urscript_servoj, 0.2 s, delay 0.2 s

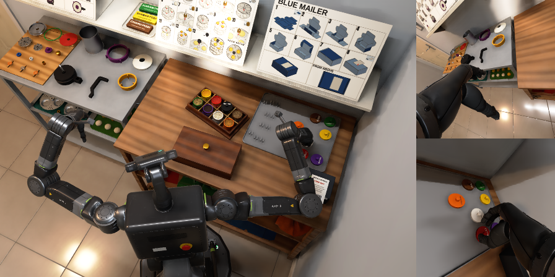R joints 149 101 -113 112 51 -105 73, 375 -610 77, 0 -2 -100, 27 -96 2, 27, tips 15 26 124, 24 68 125, 6 68 125, -10 40 66, -21 39 59. L joints 97 58 -30 111 75 -115 37, 479 327 229, 0 0 -100, -100 0 0, 96, tips 15 12 123, 21 -106 124, 4 -106 125, -13 -107 122, -28 -104 102. Torso joints 130. Base. Camera -338 -150 1471, 49 -3 -87, -11 -99 -3
servoj([2.5954, 1.7669, -1.9646, 1.9462, 0.8815, -1.8401, 1.2680]) # right
rq_move(183) # right
set_thumb([0.015, 0.026, 0.124]) # right
set_index([0.024, 0.068, 0.125]) # right
set_middle([0.006, 0.068, 0.125]) # right
set_ring([-0.010, 0.040, 0.066]) # right
set_little([-0.021, 0.039, 0.059]) # right
servoj([1.6927, 1.0080, -0.5275, 1.9287, 1.3058, -2.0148, 0.6536]) # left
rq_move(0) # left
set_thumb([0.015, 0.012, 0.123]) # left
set_index([0.021, -0.106, 0.124]) # left
set_middle([0.004, -0.106, 0.125]) # left
set_ring([-0.013, -0.107, 0.122]) # left
set_little([-0.028, -0.104, 0.102]) # left
set_torso([0.130])
set_base([0.000, 0.000, 0.0000])

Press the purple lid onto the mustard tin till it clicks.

servoj([2.5501, 1.9365, -1.8486, 1.8350, 0.7979, -1.7734, 1.0770]) # right
rq_move(184) # right
set_middle([0.006, 0.069, 0.125]) # right
set_little([-0.021, 0.040, 0.059]) # right
servoj([1.6924, 1.0073, -0.5286, 1.9278, 1.3043, -2.0143, 0.6527]) # left
set_base([0.000, 0.000, -0.0003])
